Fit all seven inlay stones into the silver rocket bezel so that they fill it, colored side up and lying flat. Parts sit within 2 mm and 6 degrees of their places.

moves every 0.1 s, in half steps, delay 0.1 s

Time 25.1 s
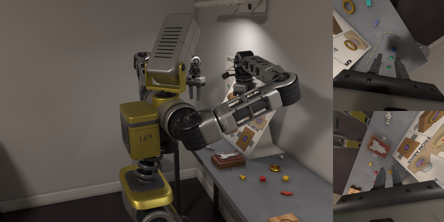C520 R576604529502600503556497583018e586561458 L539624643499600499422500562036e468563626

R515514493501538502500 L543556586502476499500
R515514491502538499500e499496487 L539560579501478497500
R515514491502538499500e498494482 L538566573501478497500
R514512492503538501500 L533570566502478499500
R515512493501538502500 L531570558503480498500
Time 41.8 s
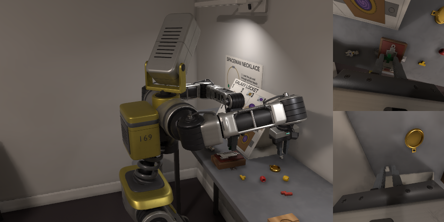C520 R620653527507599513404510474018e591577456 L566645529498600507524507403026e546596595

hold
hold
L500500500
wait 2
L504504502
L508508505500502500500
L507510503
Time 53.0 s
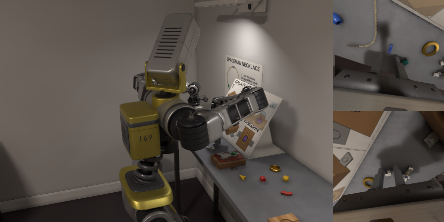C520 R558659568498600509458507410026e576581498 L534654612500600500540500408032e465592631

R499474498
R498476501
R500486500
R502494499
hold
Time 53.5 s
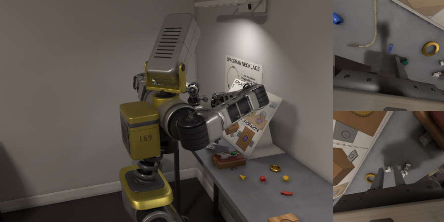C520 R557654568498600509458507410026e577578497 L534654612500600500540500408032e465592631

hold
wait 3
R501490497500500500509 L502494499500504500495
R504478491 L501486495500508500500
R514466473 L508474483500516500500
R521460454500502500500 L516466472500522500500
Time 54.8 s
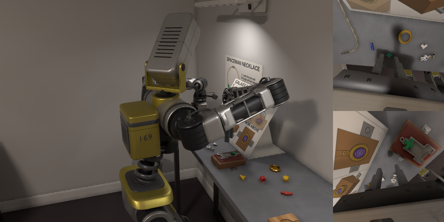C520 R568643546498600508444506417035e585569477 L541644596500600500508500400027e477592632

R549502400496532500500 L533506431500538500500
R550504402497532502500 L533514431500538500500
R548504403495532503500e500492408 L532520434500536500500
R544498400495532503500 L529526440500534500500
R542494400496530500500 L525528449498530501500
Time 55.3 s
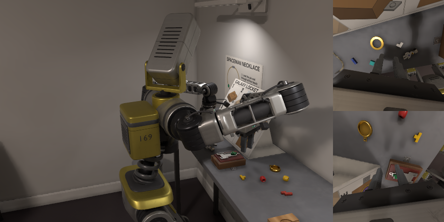C520 R581643519499600505422502437035e588566451 L550648578500600501474501403027e498596630

R545496397497530499500 L518530464497524499500
R547500396496532500500 L509528480499516498500
R543502398496532500500 L503520493500510500500
R540504401496532500500 L500508500500506500500
R542508400496532500500e464514421 L498502501
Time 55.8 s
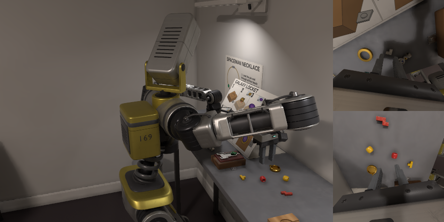C520 R592643492499600503408501462035e583567424 L553654572499600500458500409027e507601627

R541514402497530499500e461516428
R535524411497528499500e465532435
R525532422497526499500e469546442
R516534441497522499500
R509532462497516499500
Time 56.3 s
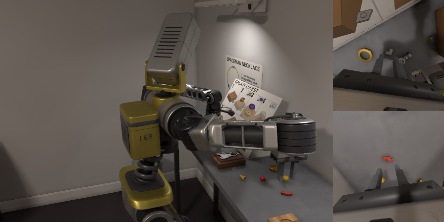C520 R601649468500600501401500487035e573575405 L553654572500600500458500409027e507601627

R504524484497508499500
R501514495500504500500
R499506498500502500500
hold
hold
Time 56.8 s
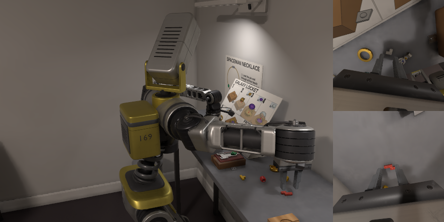C520 R602653465500600500400500493035e571578402 L553654572500600500458500409027e507601627

hold
L502510499500498500500
L502520499500496500500
L502526499
L502522499
L502514499
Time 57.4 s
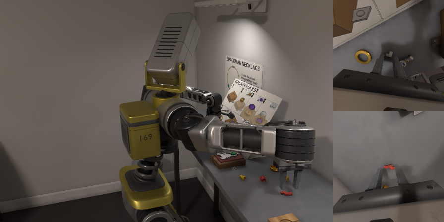C520 R601653465500600500400500493035e571578402 L553658571500600500459500409027e507602627

L500508500
hold
hold
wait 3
L500500500500500500482
hold
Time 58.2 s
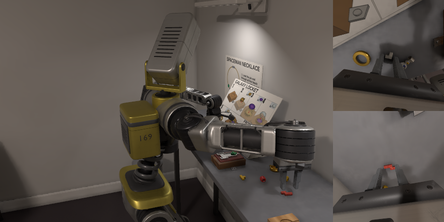C520 R602653465500600500400500493035e571578402 L553660571500600500459500409027e507603627

hold
hold
L500494500
L502484499
L501472502
L499460503e500476504
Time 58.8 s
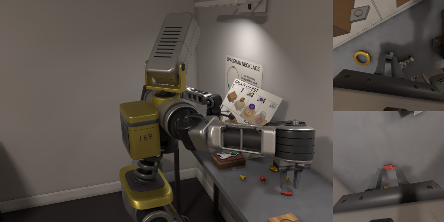C520 R601653465500600500400500493035e571578402 L553658571500600500459500409017e507602627

L498458501
L499468498
L499482498500500500500
hold
L500498500
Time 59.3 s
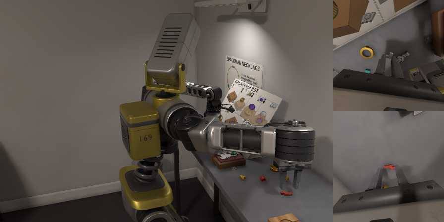C520 R602653465500600500400500493035e571578402 L553650571500600500459500409017e507598627

hold
hold
L500494496500496500500
L502486487500492500500
L506480471500486500500
L511478453500480500500
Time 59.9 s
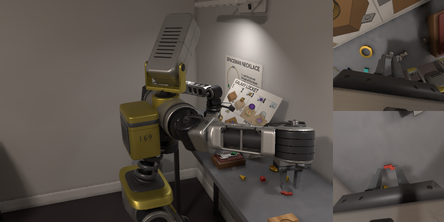C520 R601653465500600500400500493035e571578402 L553648570500600500463500407017e509598627

L514480435500474500500
L515486421500470500500
L517490412500466500500
L520494410500464500500
L522500409500464500500
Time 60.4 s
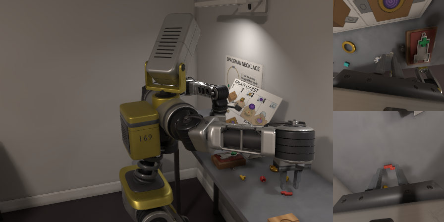C520 R601653465500600500400500493035e571578402 L557643550500600500489500401017e526597617

L521504412499466498500
L518506419499468498500
L515510428497472499500
L511512444498480501500
L507514461500486500500
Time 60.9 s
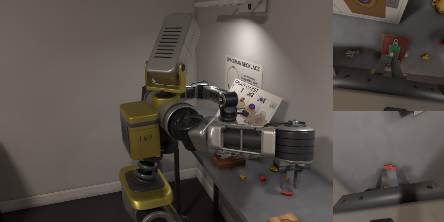C520 R602653465500600500400500493035e571578402 L562645529500600500517500402017e543599599

L504512479499490498500
L500508493
L500504500500498500500
hold
hold
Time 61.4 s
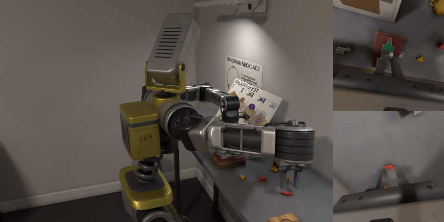C520 R601653465500600500400500493035e571578402 L562647525500600500524500403017e546600595

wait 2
L497504499
L497506499
L498508501
L498508501
L499504503
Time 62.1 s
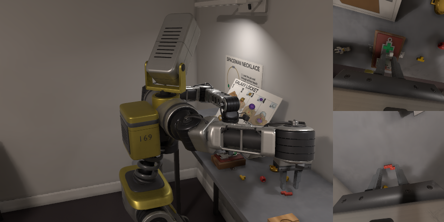C520 R601653465500600500400500493035e571578402 L562648525500600500524500403017e546601595

L499500505
L499500505
L499500505
L500502504
L501504502
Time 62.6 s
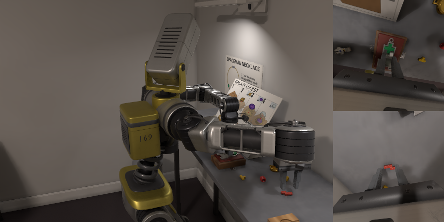C520 R601653465500600500400500493035e571578402 L562649526500600500523500403017e545601596

L501506502
L499506503
L501506502
L502506503
L503506501
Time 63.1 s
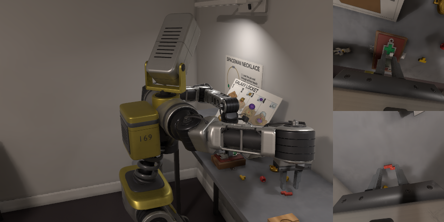C520 R601653465500600500400500493035e571578402 L562650526500600500523500403017e545602596

L503504501
hold
hold
hold
L500500500500500500515
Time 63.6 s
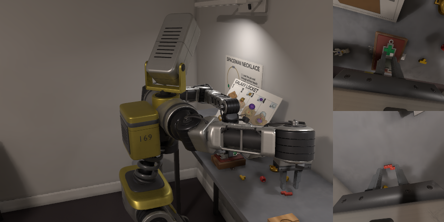C520 R601653465500600500400500493035e571578402 L562651526500600500523500403017e545602596

L500500500500500500506
hold
hold
L500498500
L500490500
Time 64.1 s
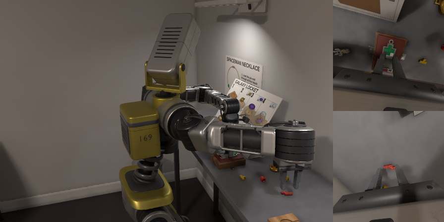C520 R602653465500600500400500493035e571578402 L562651526500600500523500403023e545602596

L499478503
L491472524500498500500
L483474553500496500500e471478548
L475480581500496500500
L469486599500496500500
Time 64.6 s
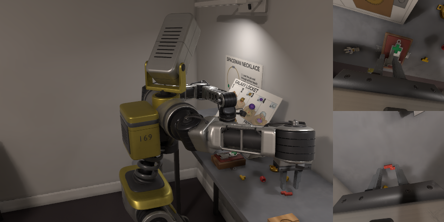C520 R602653465500600500400500493035e571578402 L560645533500600500525500403023e542599601

L463494605500494500500
L463498605501494502500
L465498604501494502500
L464496602501494502500
L462498603500494500500
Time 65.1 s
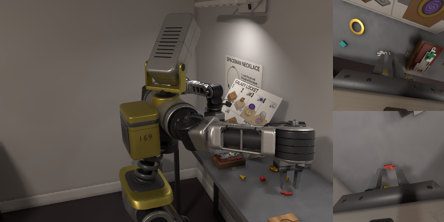C520 R602653465500600500400500493035e571578402 L551643561500600500530500405023e519597622

L462502607500494500500
L468500609501494502500
L471496607501494502500
L472502604502494499500
L471512602502494499500
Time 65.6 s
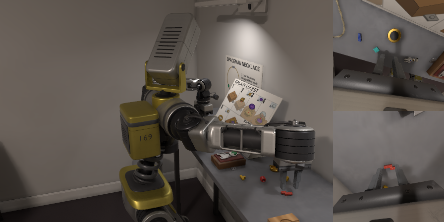C520 R602653465500600500400500493035e571578402 L542643589500600499535499406023e487594632

L470524596501494502500
L471534583501496502500
L478538560502496499500
L486536539
L493526519500498500500
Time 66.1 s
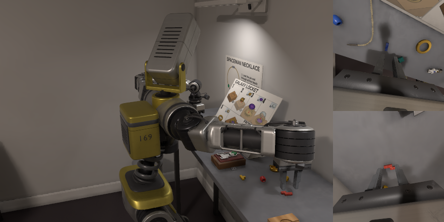C520 R601653465500600500400500493035e571578402 L535651610500600500540500408023e466592631

L496516505
L500506500
hold
hold
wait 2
L503512501500500500495
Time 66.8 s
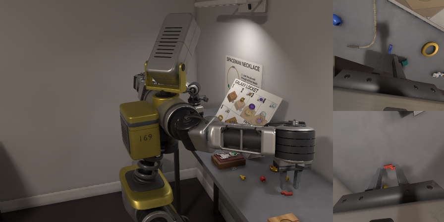C520 R601653465500600500400500493035e571578402 L534654612500600500540500408023e465592631

L504522500
L502526499
L499522498
L500514500
L500508500
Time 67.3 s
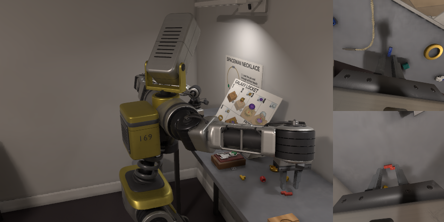C520 R602653465500600500400500493035e571578402 L535658612500600500540500408018e466592631

L500504500
hold
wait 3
L500500500500500500482
hold
hold
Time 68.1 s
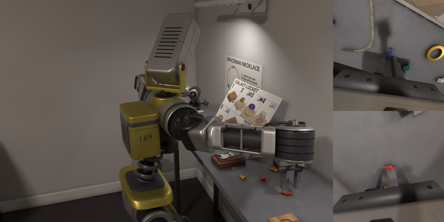C520 R601653465500600500400500493035e571578402 L535659612500600500540500408010e466593631

hold
L500494500
L500486500
L500472500
L499462498
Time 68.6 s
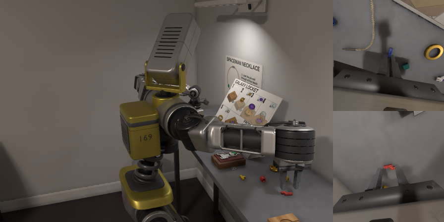C520 R602653465500600500400500493035e571578402 L535657612500600500540500408007e466592631

L497460499
L498470501
L500482500
hold
hold
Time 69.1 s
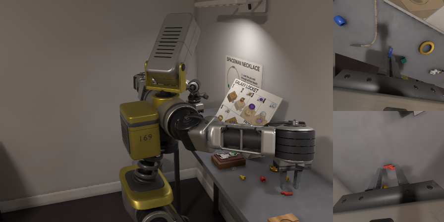C520 R602653465500600500400500493035e571578402 L534650611500600500540500408007e465591631

hold
L502492496
L506484487
L510478466500502500500
L514478447500504500500
L518482426500504500500
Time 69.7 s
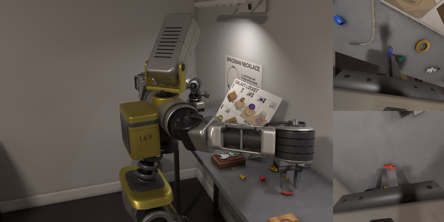C520 R601653465500600500400500493035e571578402 L536647608500600500540500408007e467592631

L523486411500506500500e575506508
L525494403500506500500
L527498402500506500500
L527500402
L532498403498504501500
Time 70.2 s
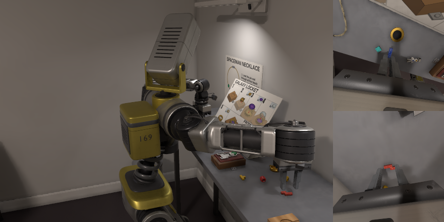C520 R601653465500600500400500493035e571578402 L541644585500600500535500406007e487594632

L531498401500506500500
L528496401500506500500
L528496401500506500500e611500448
L531498401497506499500
L530502404497506499500
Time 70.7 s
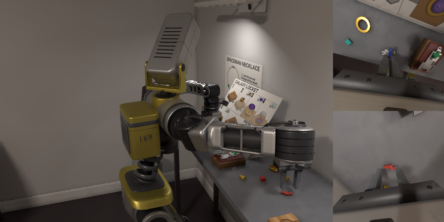C520 R601653465500600500400500493035e571578402 L549643559500600501530501405007e518597623

L528506408500504500500
L522510414500504500500
L520512422499504498500
L515512440499504498500
L510512459
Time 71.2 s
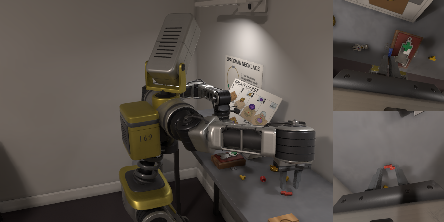C520 R602653465500600500400500493035e571578402 L557645533500600500526500403007e541599602

L507510477
L504508491
hold
L500502500
L500500500500502500500
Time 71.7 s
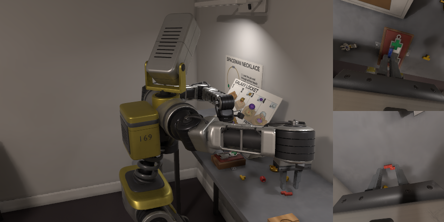C520 R601653465500600500400500493035e571578402 L558647529500600500525500403007e543600599

hold
hold
L502502499
L502506499
L501508497
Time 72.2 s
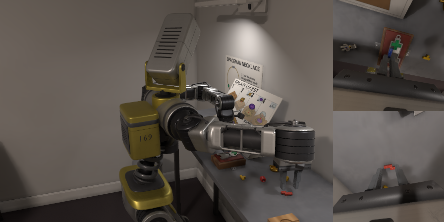C520 R601653465500600500400500493035e571578402 L558647529500600500525500403007e543600599

L501508497
L502506496
L501502495
L501500495
L502500496
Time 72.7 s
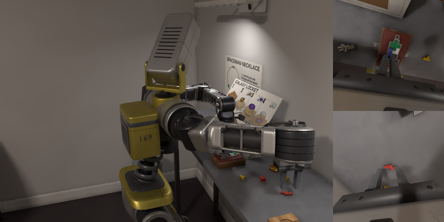C520 R602653465500600500400500493035e571578402 L558649528500600500525500403007e544601598

L502502496
L502504496
L502506496
L503506498
L503506498
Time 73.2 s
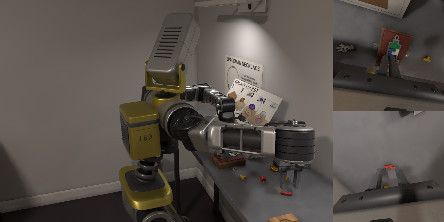C520 R601653465500600500400500493035e571578402 L559650528500600501525501403007e544601597

L504506500
L505504501
L504504502
hold
hold
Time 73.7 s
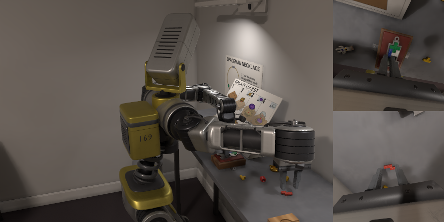C520 R601653465500600500400500493035e571578402 L559650528500600500524500403007e543602598

L503504501500500500519
hold
hold
L502502499
L502496499
L502488499
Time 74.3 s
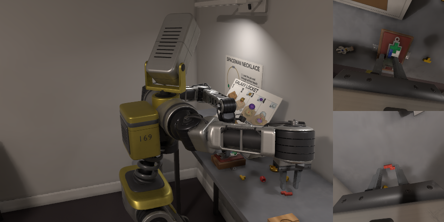C520 R601653465500600500400500493035e571578402 L559651528500600500524500403026e543602598

L496478512500502500500
L489470535500510500500
L481472561500516500500
L474480584500522500500
L469488599500526500500
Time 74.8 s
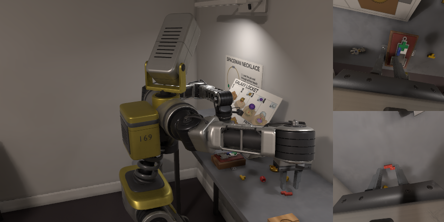C520 R602653465500600500400500493035e571578402 L557645537500600500516500401026e539599604

L466492605500526500500
L467494607501526502500
L469492606501526502500
L470494605501528502500
L471500602500528500500
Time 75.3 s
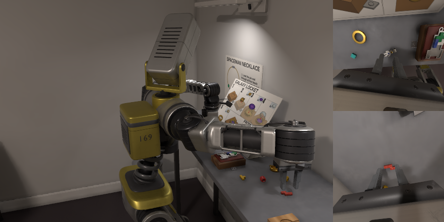C520 R602653465500600500400500493035e571578402 L548642565500600500492500400026e514597625

L469508599500528500500
L463514593501526502500
L458522584503526501500
L455532572502524499500
L461536555500520500500
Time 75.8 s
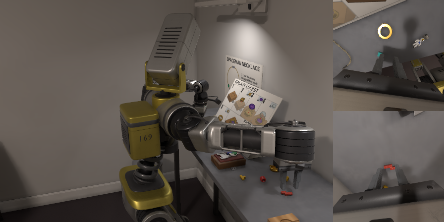C520 R602653465500600500400500493035e571578402 L539646590500600500468500405026e483595632

L472534536500516500500
L485528518500510500500
L493520507
L498510501500502500500
hold
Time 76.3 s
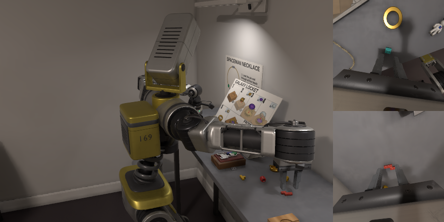C520 R601653465500600500400500493035e571578402 L533653596500600500459500409026e470593632

hold
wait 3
L502512503
L503524505
L502528503
L503522501
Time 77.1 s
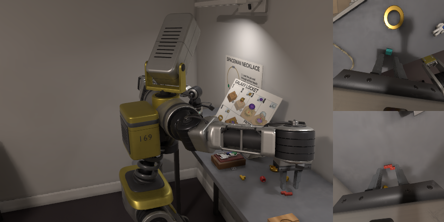C520 R601653465500600500400500493035e571578402 L534656597500600500458500409026e470594632

L503516501
L500510500
L500504500
hold
L500500500
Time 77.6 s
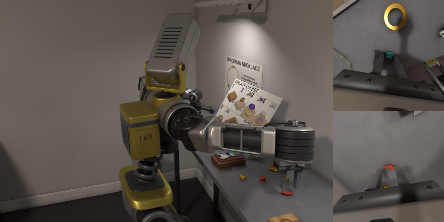C520 R601653465500600500400500493035e571578402 L534660597500600500458500409026e471595632

hold
hold
L500500500500500500482
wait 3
L500494500
L499484498
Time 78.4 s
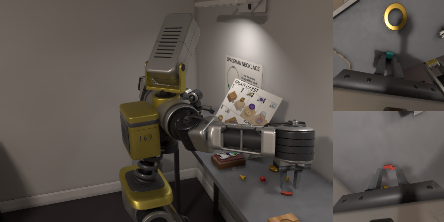C520 R601653465500600500400500493035e571578402 L534660597500600500458500409016e471595632

L501472497
L502460499
L501460502
L501470502
L501482502
